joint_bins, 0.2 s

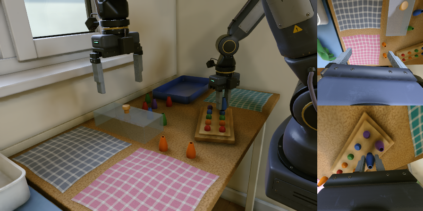R joints -26 40 -7 112 -23 38 56, 405 -79 62, 0 0 -100, -29 -96 0, 28. L joints 5 22 -1 83 -20 74 -1, 486 323 236, 0 0 -100, 0 -100 0, 110. Torso joints 505. Base. Camera 24 669 397, 64 -67 -37, -73 -68 -4

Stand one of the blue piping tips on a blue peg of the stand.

128 132 127 127 128 125 129 56 128 128 128 128 128 128 128 255 128 128 128 128
